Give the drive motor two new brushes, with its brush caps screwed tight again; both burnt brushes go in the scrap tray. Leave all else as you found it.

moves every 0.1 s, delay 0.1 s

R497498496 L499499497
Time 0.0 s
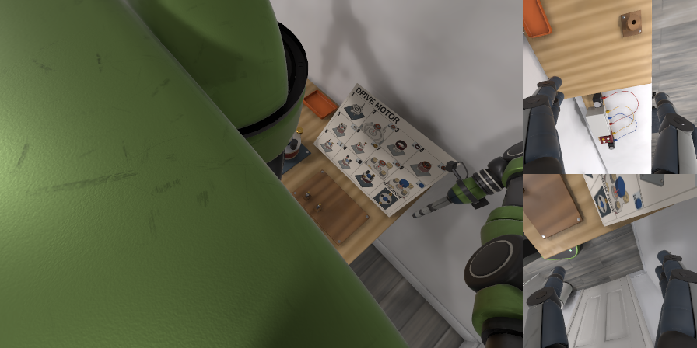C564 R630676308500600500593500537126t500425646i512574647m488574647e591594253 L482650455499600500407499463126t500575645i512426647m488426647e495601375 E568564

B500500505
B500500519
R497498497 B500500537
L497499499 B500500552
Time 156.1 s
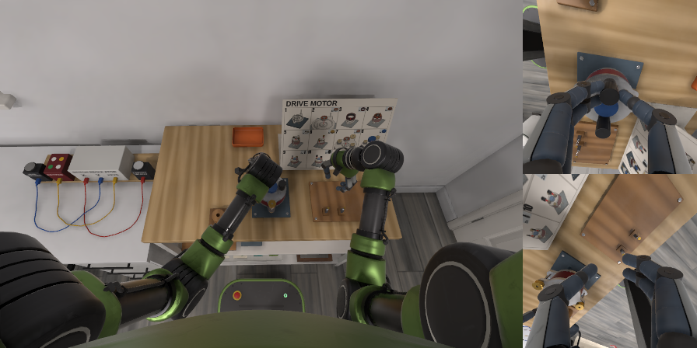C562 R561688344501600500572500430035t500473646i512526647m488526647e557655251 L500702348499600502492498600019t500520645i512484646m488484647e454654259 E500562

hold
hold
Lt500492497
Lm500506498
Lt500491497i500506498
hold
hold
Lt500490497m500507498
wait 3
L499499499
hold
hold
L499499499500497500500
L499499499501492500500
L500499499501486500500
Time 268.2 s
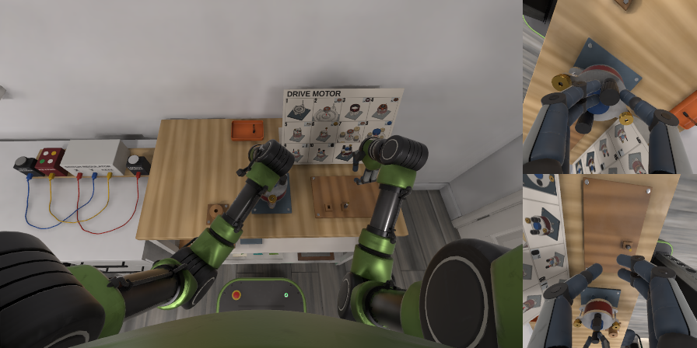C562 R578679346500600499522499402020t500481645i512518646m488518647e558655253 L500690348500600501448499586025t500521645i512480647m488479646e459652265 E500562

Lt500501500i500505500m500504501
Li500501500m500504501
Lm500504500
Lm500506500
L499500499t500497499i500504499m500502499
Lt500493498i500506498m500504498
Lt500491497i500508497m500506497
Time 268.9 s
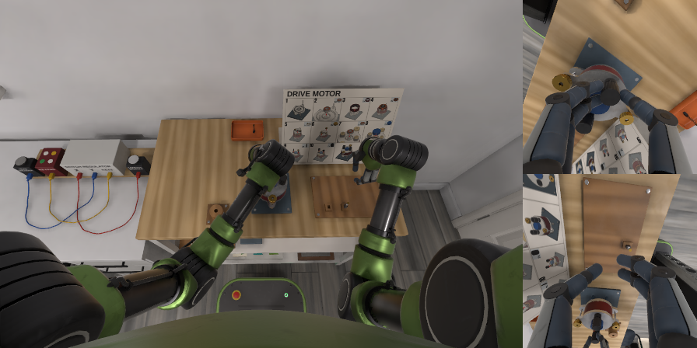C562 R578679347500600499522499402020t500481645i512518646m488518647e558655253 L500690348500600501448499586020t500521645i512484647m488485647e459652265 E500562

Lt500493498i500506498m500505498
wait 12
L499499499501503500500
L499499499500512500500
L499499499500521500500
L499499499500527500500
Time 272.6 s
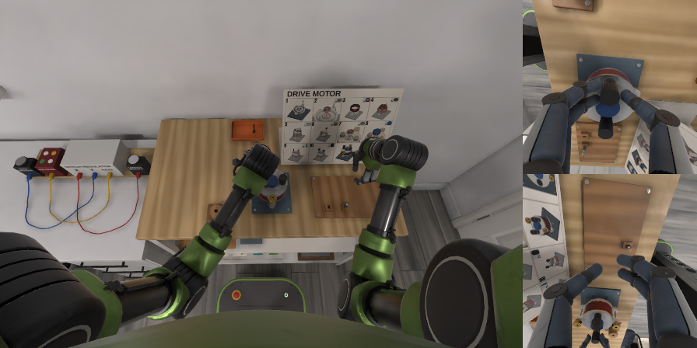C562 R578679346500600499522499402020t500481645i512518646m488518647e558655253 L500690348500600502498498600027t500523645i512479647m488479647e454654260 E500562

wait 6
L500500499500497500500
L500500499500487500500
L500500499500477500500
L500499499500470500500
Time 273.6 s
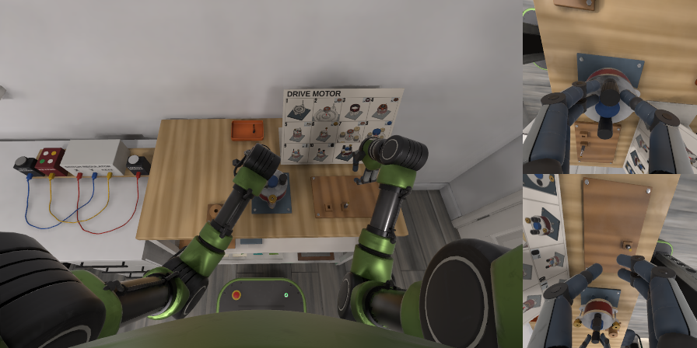C562 R578679346500600499522499402020t500481645i512518646m488518647e558655253 L500691348500600501490499600028t500523645i512478647m488478647e455654261 E500562

L499499500500467500500
L499499499500467500500
L499499499501467501500
L500499499500467501500
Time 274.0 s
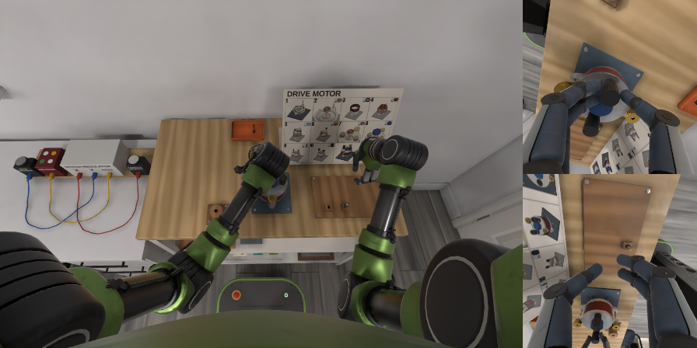C562 R578679346500600499522499402020t500481645i512518646m488518647e558655253 L500691348500600501455499589028t500523645i512478647m488478647e459653265 E500562

L499499500500466501500
L500499500500469500500
L499499499500479500500
hold
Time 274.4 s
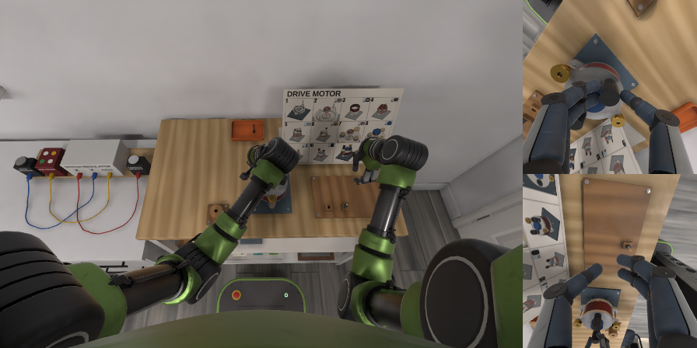C562 R578679346500600499522499402020t500481645i512518646m488518647e558655253 L500691348499600501426498567028t500523645i512478647m488478647e462651269 E500562

hold
hold
hold
L500500499
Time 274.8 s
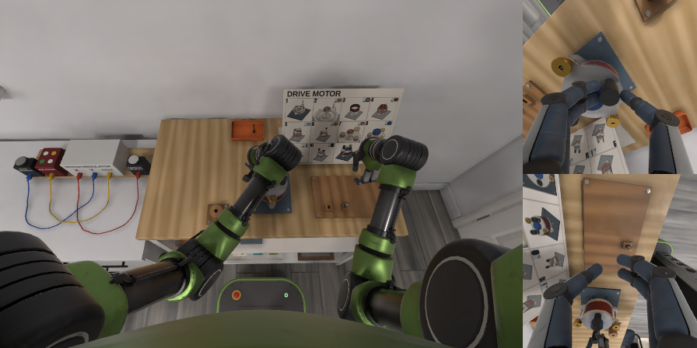C562 R578679346500600499522499402020t500481645i512518646m488518647e558655253 L500690348499600501422498563028t500523645i512478647m488478647e463651269 E500562

hold
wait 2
L499499499t500499500i500502500m500502500
Lt500495500i500506500m500505500
hold
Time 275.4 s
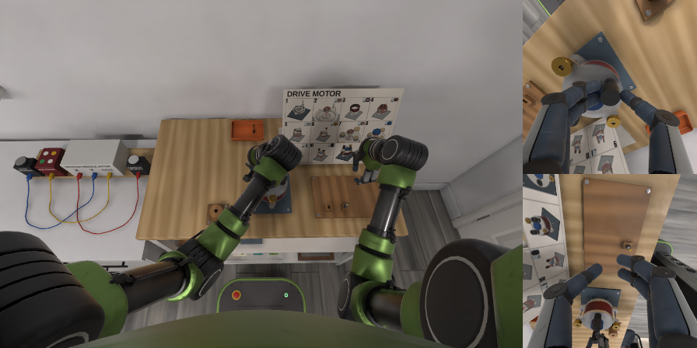C562 R578679346500600499522499402020t500481645i512518646m488518647e558655253 L500691348499600501422498563026t500522645i512480647m488479647e463651269 E500562

Lt500495500i500506500m500505500
Lt500501500i500506500m500505500
Li500501500m500505500
Lt500497499i500503499m500501499
Lt500493498i500505498m500503498
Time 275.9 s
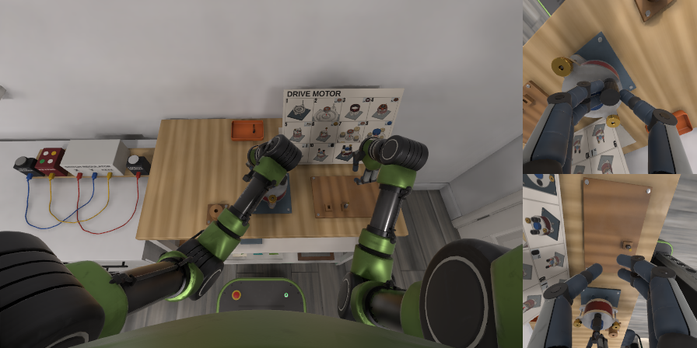C562 R578679346500600499522499402020t500481645i512518646m488518647e558655253 L500690348499600501422498563021t500522646i512483648m488484647e463651270 E500562

Lt500490497i500507497m500504497
Lt500492498i500506498m500504499
Lm500504499
Lt500493498
Li500506498
Lt500492498
hold
Lm500505498
Lt500492497
Li500507497
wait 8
L500499499500505500500
L500499499500519500500
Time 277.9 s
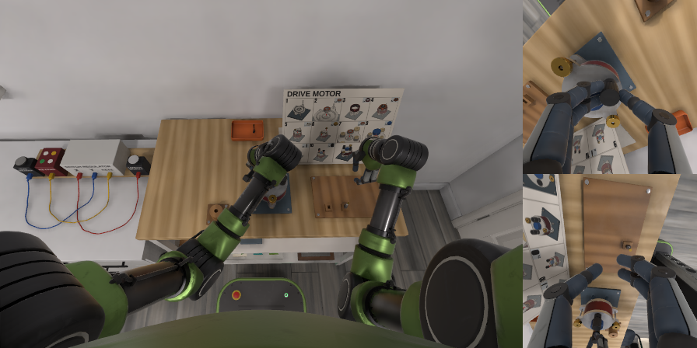C562 R578679346500600499522499402020t500481645i512518646m488518647e558655253 L500691348499600501423498564019t500520645i512484647m488484646e463651269 E500562

L500499499500534500500
L499499499500545500500i500507498
L499499499500549500500t500491497m500505499
L499499499501550499500
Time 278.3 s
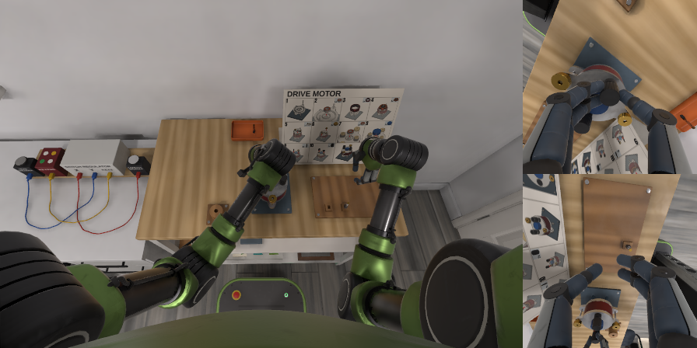C562 R578679346500600499522499402020t500481645i512518646m488518647e558655253 L500691348499600501458499591019t500520645i512484647m488484646e459653264 E500562

L499499499501545499500t500490497m500506498
L499499499501531499500i500508497
hold
Lt500493498i500506498m500505499
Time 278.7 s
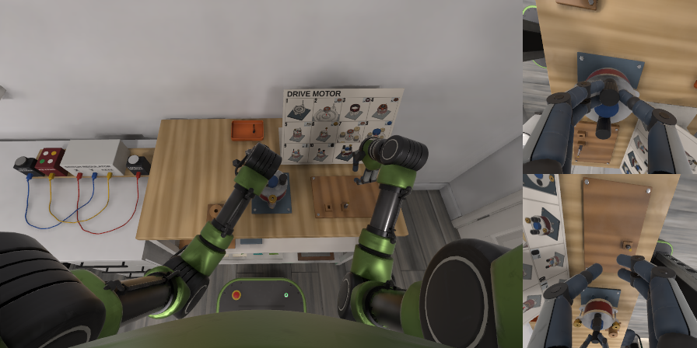C562 R578679346500600499522499402020t500481645i512518646m488518647e558655253 L500691348500600501497499600018t500519645i512484647m488484646e455654260 E500562

Lm500504499
hold
Lt500494498i500505498
Lt500497499i500502499m500502499
Lt500501500i500499500m500499500
Lt500502500i500498500m500498500
Lt500503500i500497500m500497500
Lt500503500i500497500m500496500
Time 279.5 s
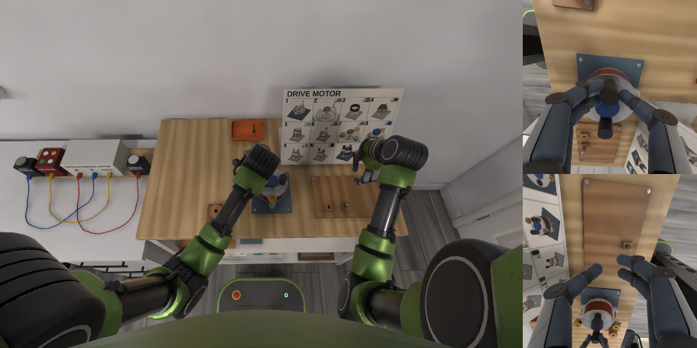C562 R578679346500600499522499402020t500481645i512518646m488518647e558655253 L500691348500600501498499600022t500521645i512482647m488482647e454654260 E500562

Lm500497500
Lt500501500i500497500m500497500
hold
hold
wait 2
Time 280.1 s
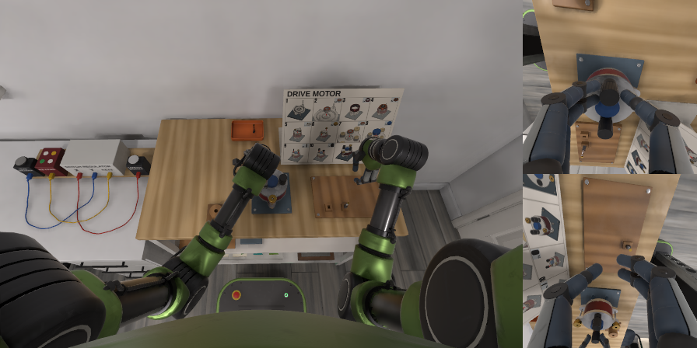C562 R578679346500600499522499402020t500481645i512518646m488518647e558655253 L500691348500600501498499600029t500524645i512478647m488478647e455654260 E500562

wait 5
L499500499500497500500
L500500499500487500500
L500499499500477500500
L500499499500470500500
L500499499500468500500
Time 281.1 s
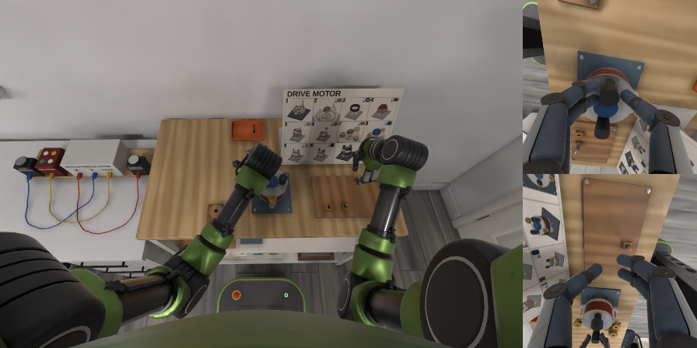C562 R578679346500600499522499402020t500481645i512518646m488518647e558655253 L500691348500600501486499599029t500524645i512478647m488478647e456654261 E500562

L499500499500467500500
L500499499500467500500
L499499499500466501500
L499499499500466501500
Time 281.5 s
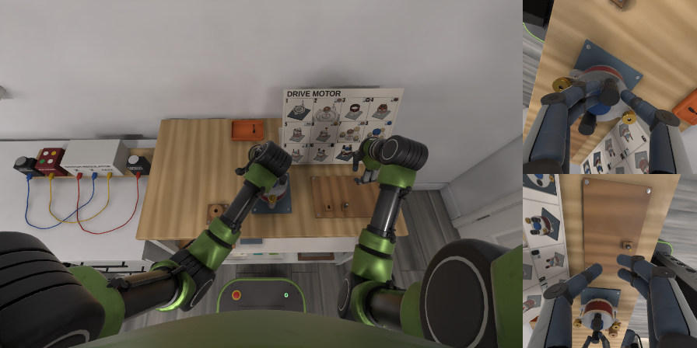C562 R578679346500600499522499402020t500481645i512518646m488518647e558655253 L500691348500600501447499585029t500524645i512478647m488478647e460652266 E500562

L500499499500470501500
L500499499500480500500
L500499499500490500500
L499499499
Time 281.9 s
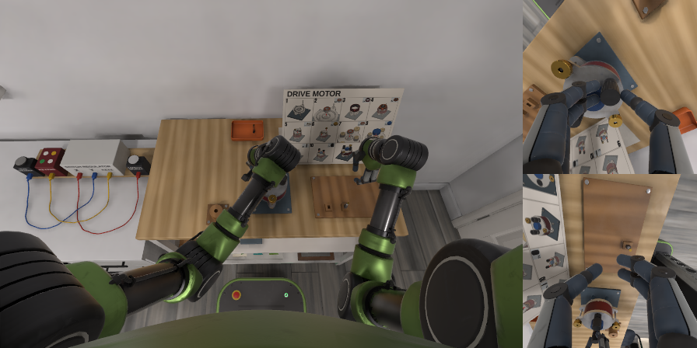C562 R578679346500600499522499402020t500481645i512518646m488518647e558655253 L500691348499600501423499564029t500524645i512478647m488478647e463651269 E500562

hold
hold
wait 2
Lt500495500i500506500m500505500
hold
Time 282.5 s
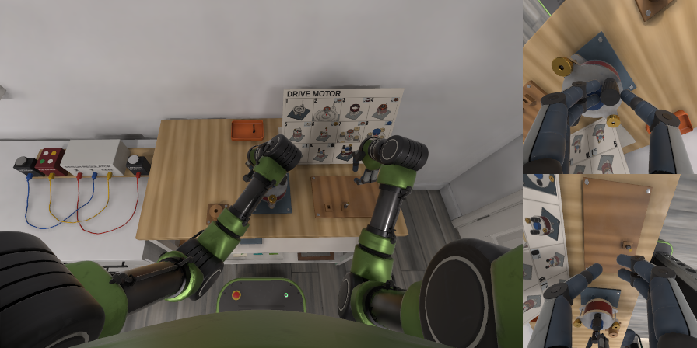C562 R578679346500600499522499402020t500481645i512518646m488518647e558655253 L500691348499600501422499563027t500523645i512479647m488479647e463651269 E500562

Lt500495500i500506500m500505500
Lt500501500i500506500m500505500
Li500501500m500505500
Li500501499m500506500
Lt500495499i500504498m500502499
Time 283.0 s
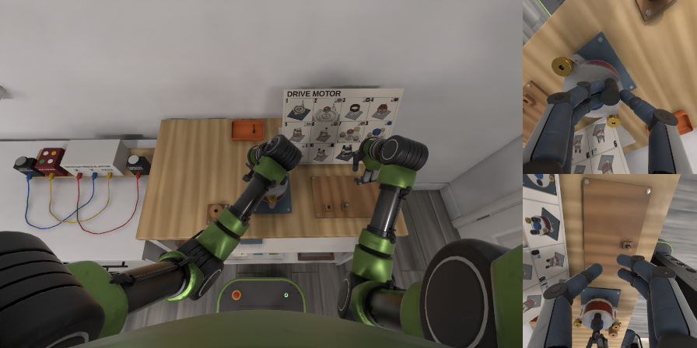C562 R578679346500600499522499402020t500481645i512518646m488518647e558655253 L500690348499600501422499563022t500523646i512483647m488485647e463651270 E500562

Lt500491498i500506498m500504498
Lt500492498m500503498
Lt500493498i500506498
Lt500493498
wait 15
L499499499500504500500
L499500499500519500500
L499500499500534500500
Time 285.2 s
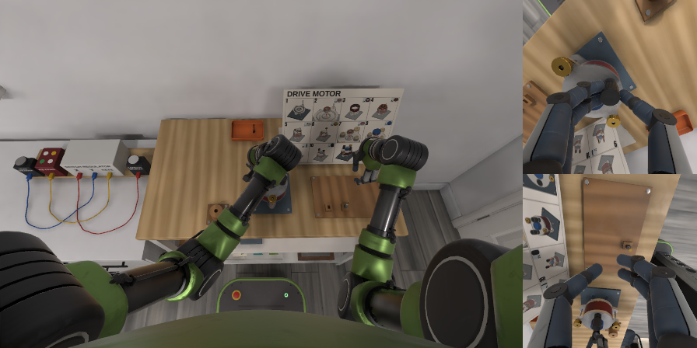C562 R578679346500600499522499402020t500481645i512518646m488518647e558655253 L500691348499600501423499564019t500520646i512484647m488485647e463651269 E500562

L499500498500545500500
L499500498500549500500
L499500499501550500500t500492497i500507498m500504498
L499499499501546499500t500491497m500505498
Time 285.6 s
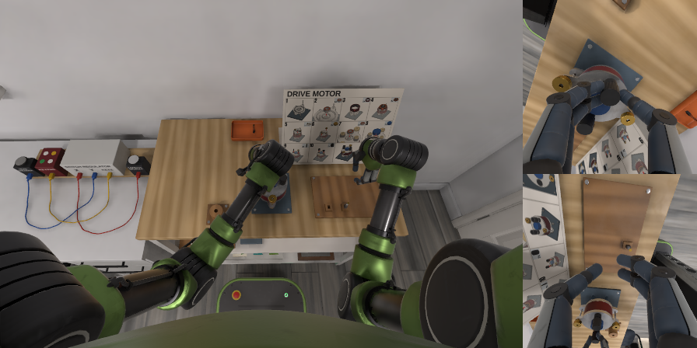C562 R578679346500600499522499402020t500481645i512518646m488518647e558655253 L500691348499600500464499593019t500520646i512484647m488485647e457653263 E500562

L499499499501531499500i500508498m500506498
Lt500491497
Lt500492497m500505498
Lt500494498i500506498m500504499
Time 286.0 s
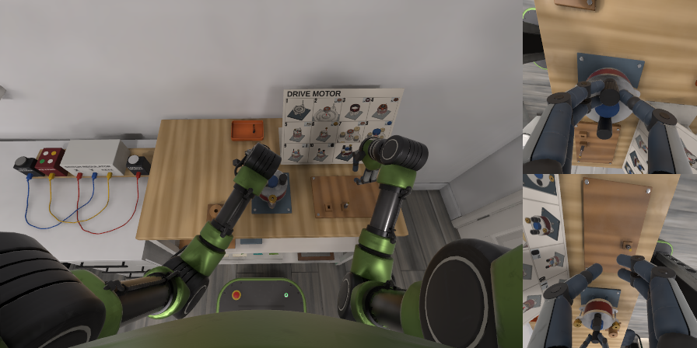C562 R578679346500600499522499402020t500481645i512518646m488518647e558655253 L500691348500600501497499600018t500520645i512484647m488485646e455654260 E500562

hold
Lm500503499
Lt500497499i500503499m500502499
Lt500501500i500499500m500500499
Lt500502500i500498500m500498500
Lt500503500i500497500m500497500
Lt500503500i500497500m500497500
Lm500497500
Lt500499500i500496500m500496500
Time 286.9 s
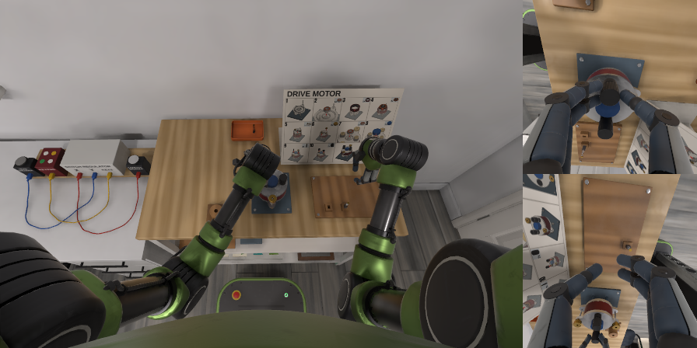C562 R578679346500600499522499402020t500481645i512518646m488518647e558655253 L500691348500600501497499600026t500524645i512481647m488482646e455654260 E500562

Lt500499500
hold
hold
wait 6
L499500499500497500500
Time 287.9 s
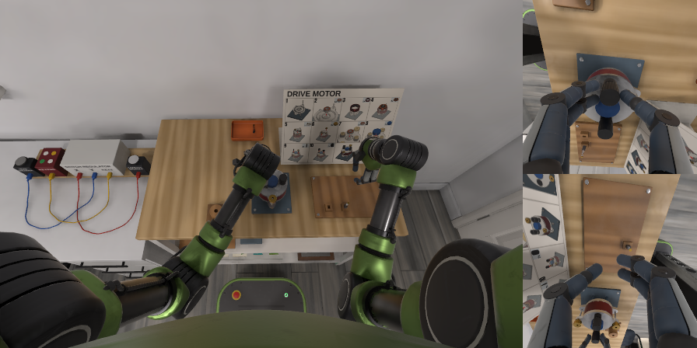C562 R578679346500600499522499402020t500481645i512518646m488518647e558655253 L500691348500600501497499600028t500523645i512477647m488478646e455654260 E500562

L499500499500487500500
L500499499500477500500
L500499499500470500500
L500499499500468500500
